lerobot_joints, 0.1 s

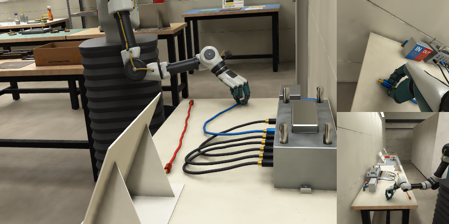R joints 2 14 96 -10 -64 53, 468 -370 16, 15 7 -99, 72 -70 6, 11, tips 15 31 124, 24 59 126, 6 56 125, -10 40 59, -21 40 53. Torso joints 447. Base. Camera 187 -2080 521, -1 96 -29, 100 -2 -9
{"j1.pos": 2.0, "j2.pos": 14.5, "j3.pos": 96.4, "j4.pos": -10.3, "j5.pos": -64.4, "j6.pos": 52.5, "grip.pos": 12, "thumb_x.pos": 14.9, "thumb_y.pos": 31.1, "thumb_z.pos": 124.3, "index_x.pos": 23.8, "index_y.pos": 58.8, "index_z.pos": 125.9, "middle_x.pos": 5.5, "middle_y.pos": 55.7, "middle_z.pos": 125.3, "ring_x.pos": -9.6, "ring_y.pos": 40.4, "ring_z.pos": 59.1, "little_x.pos": -21.1, "little_y.pos": 39.6, "little_z.pos": 53.4, "t1.pos": 446.5, "forward.pos": 0.0, "left.pos": 0.0, "turn_left.pos": 0.0}

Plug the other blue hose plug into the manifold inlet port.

{"j1.pos": 2.0, "j2.pos": 14.6, "j3.pos": 96.5, "j4.pos": -10.1, "j5.pos": -64.7, "j6.pos": 52.4, "grip.pos": 0, "thumb_x.pos": 17.2, "thumb_y.pos": 56.5, "thumb_z.pos": 114.6, "index_x.pos": 21.4, "index_y.pos": 45.7, "index_z.pos": 120.6, "middle_x.pos": 5.1, "middle_y.pos": 43.7, "middle_z.pos": 119.4, "ring_x.pos": -10.4, "ring_y.pos": 40.4, "ring_z.pos": 57.6, "little_x.pos": -20.9, "little_y.pos": 40.2, "little_z.pos": 52.4, "t1.pos": 446.5, "forward.pos": 0.0, "left.pos": 0.1, "turn_left.pos": 0.0}
